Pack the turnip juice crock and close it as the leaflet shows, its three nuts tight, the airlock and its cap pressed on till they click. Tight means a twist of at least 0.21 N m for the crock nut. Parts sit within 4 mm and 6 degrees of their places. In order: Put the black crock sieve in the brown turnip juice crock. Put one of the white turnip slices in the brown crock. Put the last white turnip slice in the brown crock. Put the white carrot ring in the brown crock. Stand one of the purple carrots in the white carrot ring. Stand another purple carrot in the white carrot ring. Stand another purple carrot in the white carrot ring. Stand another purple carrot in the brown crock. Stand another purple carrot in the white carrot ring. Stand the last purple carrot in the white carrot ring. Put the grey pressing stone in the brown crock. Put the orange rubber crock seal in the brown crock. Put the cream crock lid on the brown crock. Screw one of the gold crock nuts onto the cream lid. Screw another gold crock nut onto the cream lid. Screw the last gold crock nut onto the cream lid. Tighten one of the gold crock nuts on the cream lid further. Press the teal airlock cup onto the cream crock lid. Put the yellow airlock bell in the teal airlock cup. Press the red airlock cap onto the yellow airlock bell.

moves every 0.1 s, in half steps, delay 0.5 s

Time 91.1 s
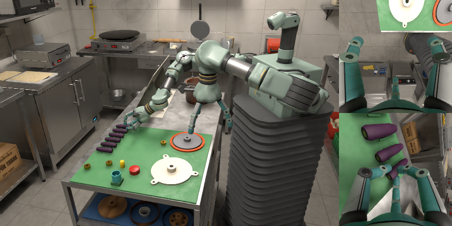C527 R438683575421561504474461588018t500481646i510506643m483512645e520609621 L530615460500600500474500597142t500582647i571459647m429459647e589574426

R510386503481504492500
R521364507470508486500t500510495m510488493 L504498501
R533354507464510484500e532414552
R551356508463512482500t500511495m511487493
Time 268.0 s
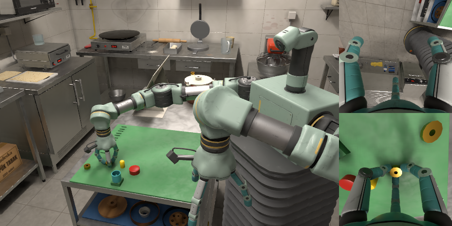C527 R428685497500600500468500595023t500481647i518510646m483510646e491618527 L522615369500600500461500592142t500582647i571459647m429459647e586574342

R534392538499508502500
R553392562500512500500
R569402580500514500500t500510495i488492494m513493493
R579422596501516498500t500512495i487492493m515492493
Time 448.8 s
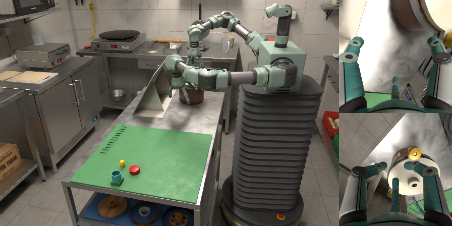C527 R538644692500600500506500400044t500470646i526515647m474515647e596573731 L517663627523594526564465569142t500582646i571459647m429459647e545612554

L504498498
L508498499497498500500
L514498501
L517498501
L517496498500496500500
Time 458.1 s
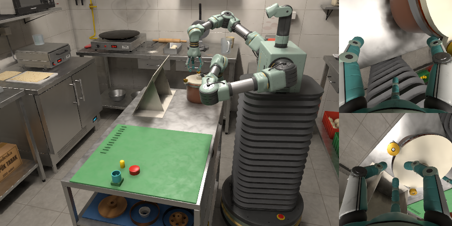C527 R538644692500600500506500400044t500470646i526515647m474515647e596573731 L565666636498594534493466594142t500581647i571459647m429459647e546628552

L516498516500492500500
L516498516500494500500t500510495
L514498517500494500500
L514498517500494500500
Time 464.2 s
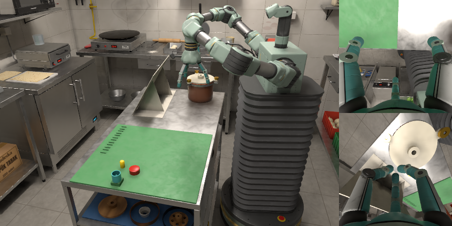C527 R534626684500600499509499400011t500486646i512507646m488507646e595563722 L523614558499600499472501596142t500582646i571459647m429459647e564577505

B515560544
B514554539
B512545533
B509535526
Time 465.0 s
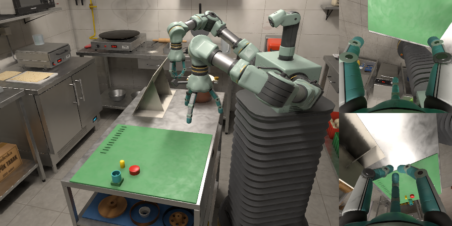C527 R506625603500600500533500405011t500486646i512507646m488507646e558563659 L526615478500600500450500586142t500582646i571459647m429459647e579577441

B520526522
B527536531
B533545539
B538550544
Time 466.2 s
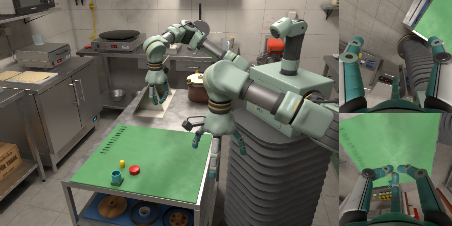C527 R483625523500600500555500416011t500486646i512507646m488507646e521563590 L533615406500600500430500571142t500582646i571459647m429459647e594577384

hold
hold
hold
hold
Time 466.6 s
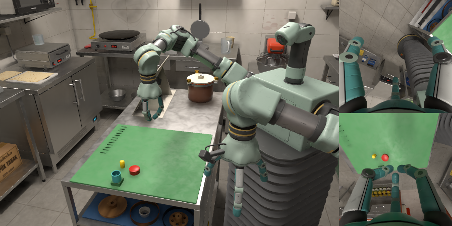C527 R478625489500600501563500422011t500486646i512507646m488507646e509563558 L539616377500600500423500564142t500582646i571459647m429459647e603577360

hold
hold
hold
hold
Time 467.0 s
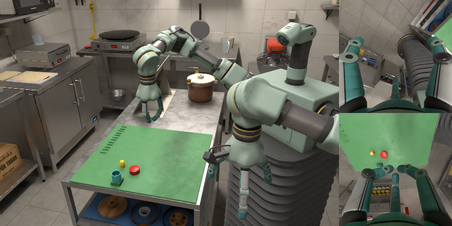C527 R478625488500600500563500423011t500486646i512507646m488507646e507563553 L540615377500600499423500564142t500582646i571459647m429459647e605577357

hold
hold
hold
hold
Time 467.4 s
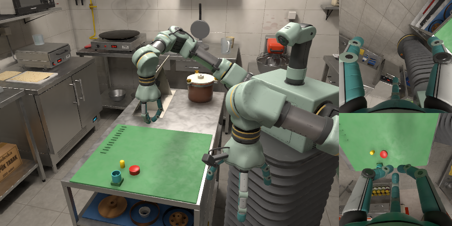C527 R478625486500600500563500423011t500486646i512507646m488507646e507563552 L540615376500600500423500563142t500582646i571459647m429459647e605577357

hold
R503496503
R502494507
R499490514497500500500
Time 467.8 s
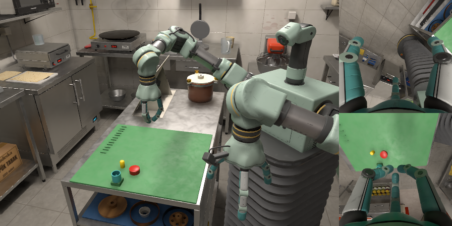C527 R478625487500600500563500423011t500486646i512507646m488507646e507563552 L540615376500600499423500563142t500582646i571459647m429459647e605577357

R495486522496502499500
R492482532494502501500
R490476541493502499500e515496533
R488472550490502500500e519494539
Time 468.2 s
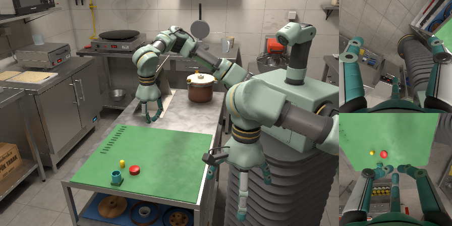C527 R478625487500600500563500423011t500486646i512507646m488507646e507563552 L540615376500600500423500563142t500582646i571459647m429459647e605577357

R487468560488502498500e523496547
R488466568486502499500e527500556
R487466575483502499500e530506564
R490466582478500498500e534510569
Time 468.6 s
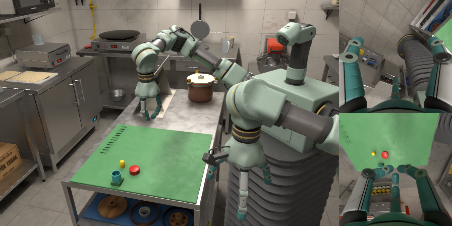C527 R477623491500600498563498422011t500486646i512507646m488507646e508563555 L540615376500600500423500563142t500582646i571459647m429459647e605577357

R491468586476500498500e537518575
R494470589471498497500e539524579
R498474591468496497500e541534580
R500478591464494499500e541544583
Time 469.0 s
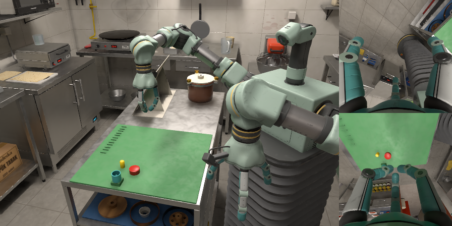C527 R474619500501600491562492422011t500486646i512507646m488507646e512562564 L540615376500600500423500563142t500582646i571459647m429459647e605577357

R504486589460492501500e542554581
R507492583458490501500e541568580
R509500574452488502500e536580573
R509508564448484504500e532586565
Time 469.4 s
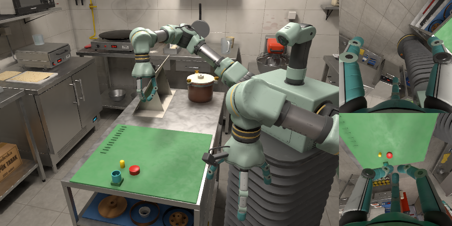C527 R472614514503597476562480424011t500486646i512507646m488507646e518565577 L540615376500600500423500563142t500582646i571459647m429459647e605577357

R509514552444480508500e526598557
R509520539441478511500e519606546
R509524523440476513500e510614534
R505532509441478511500e499616520
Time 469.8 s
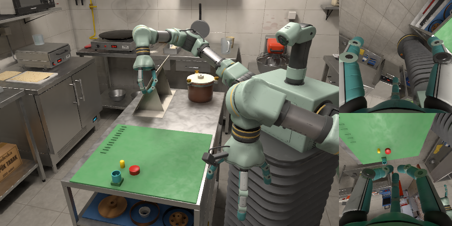C527 R472611528505589455565463434011t500486646i512507646m488507646e526574592 L540615376500600500423500563142t500582646i571459647m429459647e605577357

R497542500451484506500e487614503
R489556494464492496500e476606491
R483572489480500486500e472598480
R479584478492504475500
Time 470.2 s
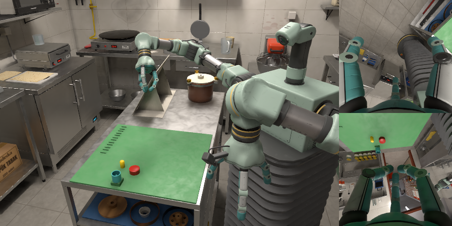C527 R473614535508570429573448456011t500486646i512507646m488507646e531590603 L540615376500600500423500563142t500582646i571459647m429459647e604577357

R477590465503504468500
R474590447508504465500
R472588427512502466500e433566430
R471586409517498467500e428554418
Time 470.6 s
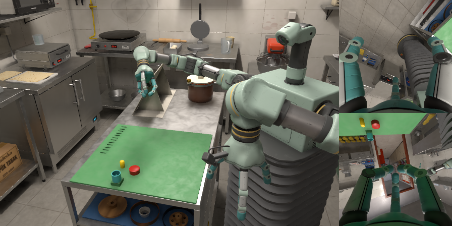C527 R471620535513549414577440478011t500486646i512507646m488507646e530610605 L540615376500600500423500563142t500582646i571459647m429459647e605577357

R473580395520496470500e423540408
R476570384524492473500e422530397
R480558380529492477500e421514391
R484544378534490484500e422496387
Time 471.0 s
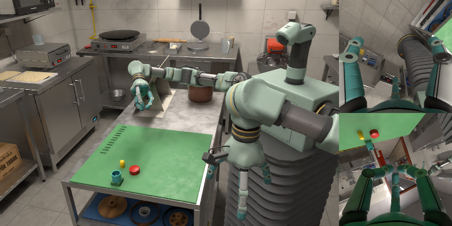C527 R467635530519547414565428476011t500486646i512507646m488507646e523623599 L540615376500600499423500563142t500582646i571459647m429459647e605577357

R485530379539490488500e427480383
R487516383541492495500e432466384
R488506389542492499500e440454384
R489496397545494506500
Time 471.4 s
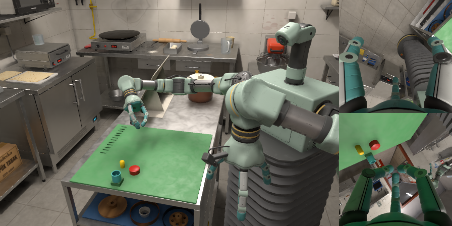C527 R462649513531552420552421469011t500486646i512507646m488507646e512631585 L540615376500600499423500563142t500582646i571459647m429459647e605577357

R485492408546496510500
R485490418545498514500e461436387
R482490428543498517500e471432393
R481488438542498519500e480432398
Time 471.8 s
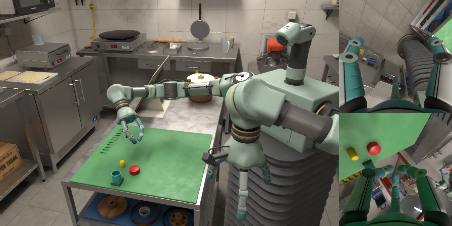C527 R460655494539565435549425455011t500486646i512507646m488507646e500629567 L540615376500600499423500563142t500582646i571459647m429459647e605577357

R479486449539500522500e485436408
R477482458536502522500e493438414 Le496502502
R475478467534502525500e496440419
R475474474531502525500e500444425
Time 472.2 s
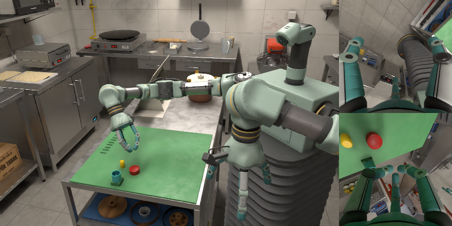C527 R457655479537581454554441439011t500486646i512507646m488507646e493621549 L540615376500600499423500563142t500582646i571459647m429459647e605577357

R477470481528502526500e502450434
R479466485525504523500e505452440
R480466489522504521500e507456444
R481468492520504519500
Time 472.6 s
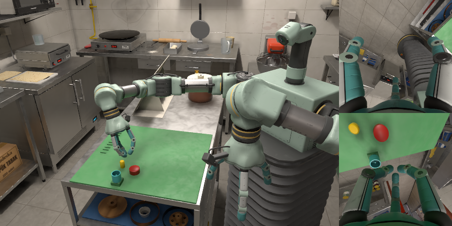C527 R453654471527593473559463429011t500486646i512507646m488507646e490610535 L540615376500600500423500563142t500582646i571459647m429459647e605577356

R483470496516502518500
R487474497513502516500
R491478498511502512500
R494484501508502509500
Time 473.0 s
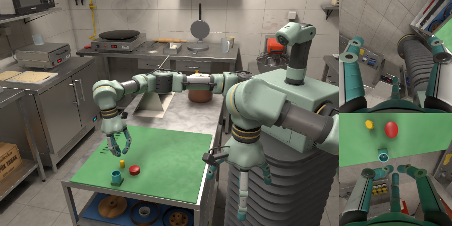C527 R448650468513598488562483424011t500486646i512507646m488507646e491601525 L540615376500600500423500563142t500582646i571459647m429459647e605577357

R497488500
hold
hold
hold
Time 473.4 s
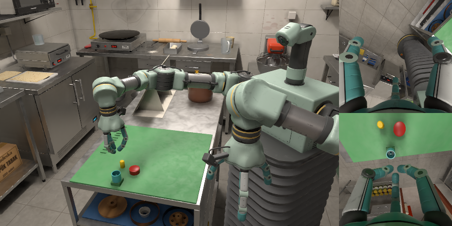C527 R445645467503600497562496422011t500486646i512507646m488507646e492595520 L540615376500600500423500563142t500582646i571459647m429459647e605577357

hold
hold
R506498502
hold
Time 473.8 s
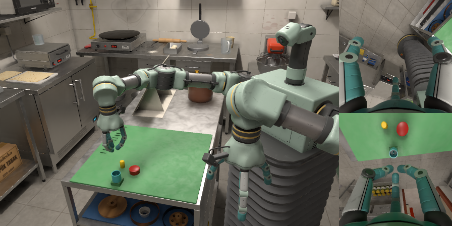C527 R443644466500600500562500421011t500486646i512507646m488507646e493593517 L540615376500600500423500563142t500582646i571459647m429459647e605577357

hold
R505498504
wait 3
R500514500500498500500t500493500i507504500m493504500
R497534497500494500500t500484500i514508500m486508500
R492562494500490500500t500478500i520511500m480511500
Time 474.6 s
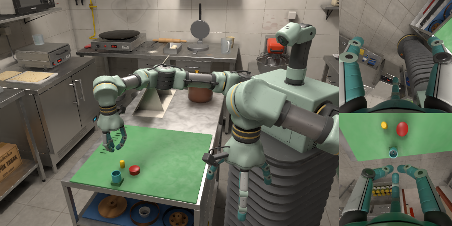C527 R444644467500600500562500421011t500486646i512507646m488507646e493593518 L540615376500600500423500563142t500582646i571459647m429459647e605577357

R488582490500488500500t500483500
R489586488500488500500
R490580490500490500500
R496560492500492500500
R498542496500494500500i501501500
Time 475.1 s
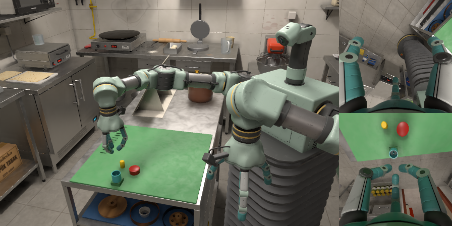C527 R443646466500600500562500422025t500479646i517510646m483510646e492594518 L540615376500600500423500563142t500582646i571459647m429459647e605577357

R503522500
R503508503499498502500
hold
hold
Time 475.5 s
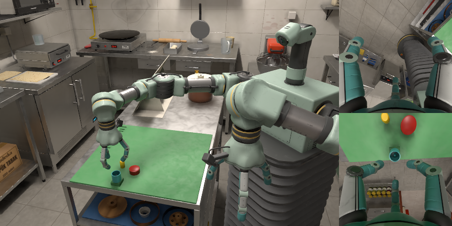C527 R441659464501600500567500426059t500462646i532518646m468518646e492602514 L540615376500600500423500563142t500582646i571459647m429459647e605577357

hold
R507512516
R513528529
R513550531
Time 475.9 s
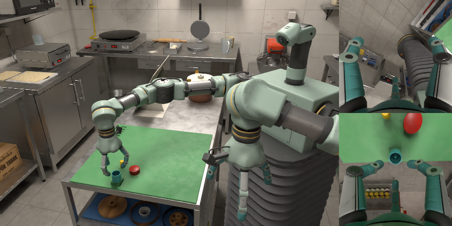C527 R440665464501600500569500428060t500462646i533519646m467519646e492606513 L540615376500600500423500563142t500582646i571459647m429459647e605577357

R511562522
R507560511
R505548504
R504528501
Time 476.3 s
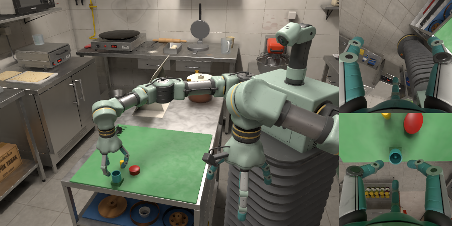C527 R441665464500600500570500428060t500462646i533519646m467519646e492606514 L540615376500600500423500563142t500582646i571459647m429459647e605577357

hold
hold
Rt500504500i497498500m503498500
R503498503t500512500i490494500m510495500
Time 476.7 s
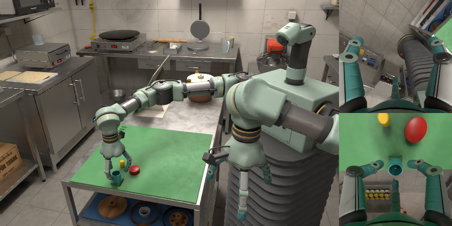C527 R442675468500600500570500428060t500462646i533519646m467519646e491612519 L540615376500600500423500563142t500582646i571459647m429459647e605577357

Rm510495500
Rt500512500i490494500m510494500
Rt500505500i493496500m507496500
Rt500506498i492496497m508495497
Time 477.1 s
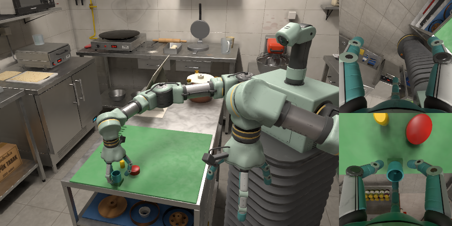C527 R442679468500600500570500428060t500462646i533519646m467519646e491614519 L540615376500600500423500563142t500582646i571459647m429459647e605577357

Rt500514493i483490491m518489490
Rt500515493i482490490m520489489
Rm519489490
hold
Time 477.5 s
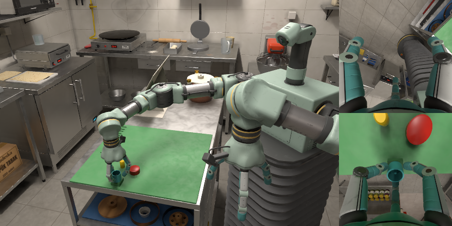C527 R442679468500600500570500428037t500474647i524513646m477514647e491614519 L540615376500600500423500563142t500582646i571459647m429459647e605577357

hold
R506472508
R510448519
R527430548
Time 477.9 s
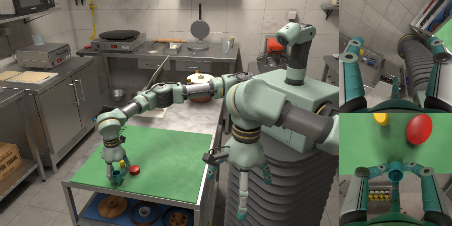C527 R442679468500600500570500428032t500477646i521511646m479512646e491614519 L540615376500600500423500563142t500582646i571459647m429459647e605577357

R544428582t500515493i481491490m519488489
R559436611t500514494i482492491m518489490
R566446624t500515493i481491490m519488489
R571458628t500517492i479489488m522487487
R568462628t500519491i476488487m524485486
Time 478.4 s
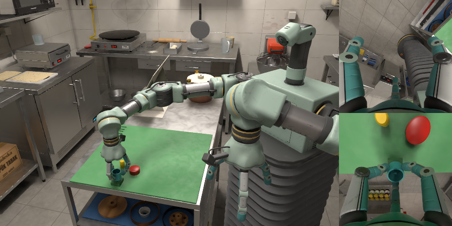C527 R442676468500600500570500428032t500477646i521511646m479512646e491612521 L540615376500600500423500563142t500582646i571459647m429459647e605577357

R569466627t500520490i475487485m525484484
R571470625
R572474627
R574474628
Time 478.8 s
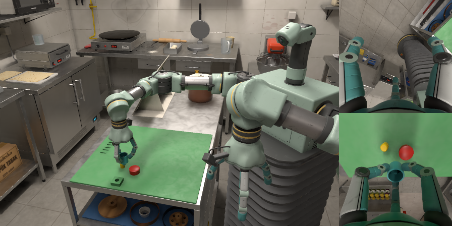C527 R450665484499600500569500428032t500477646i521511646m479512646e491606542 L540615376500600500423500563142t500582646i571459647m429459647e605577357

R572472629
R572472629
R571472628
R571474628
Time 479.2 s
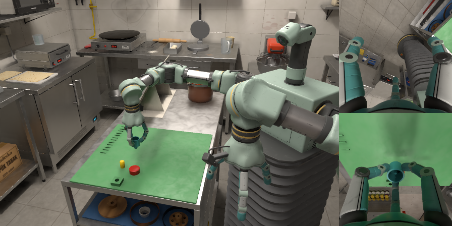C527 R460660505500600500569500428031t500477646i521511645m479512646e498604565 L540615376500600500423500563142t500582646i571459647m429459647e605577357

R570474630
R571476631i475488486
R571478631
R572478629
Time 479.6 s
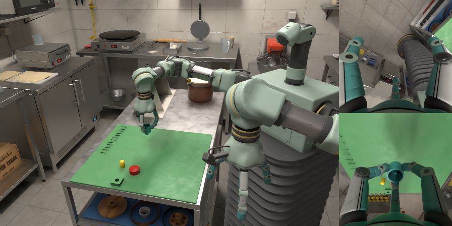C527 R471656526499600500570500428031t500477646i521511645m479512646e510604585 L540615376500600500423500563142t500582646i571459647m429459647e605577357

R572478627
R571478625
R569478627e610502546
R570478630e618482542
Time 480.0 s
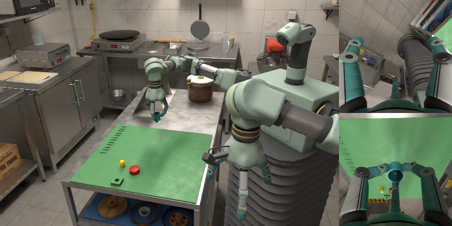C527 R482652548500600499570500428031t500477646i520511645m479512646e526607602 L540615376500600500423500563142t500582646i571459647m429459647e605577357

R570478632t500517492i479489489m523486487e623462533 Le497502500
R567478633t500513494i484492492m518489490e619460525
R569478634
R569476634i483492492
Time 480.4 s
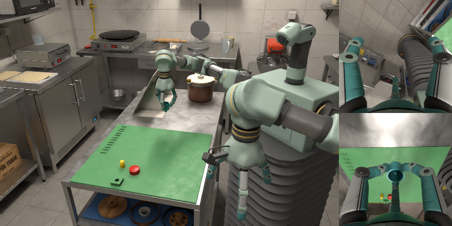C527 R493649569500600499570500428031t500477646i520512645m479512646e544613613 L540615376500600500423500563142t500582646i571459647m429459647e605577357

R570474632m518488491
R571474631
R572476629e576468495
R575476629e568472493
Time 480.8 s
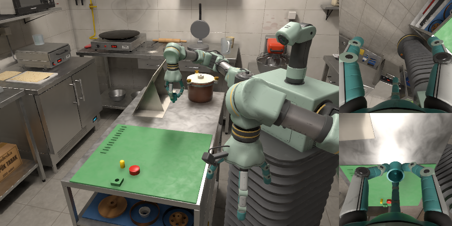C527 R503646591500600499570499428032t500477646i520512645m479512646e564609619 L540615376500600500423500563142t500582646i571459647m429459647e604577357

R575478629
R574478631
R574480631
R574478631
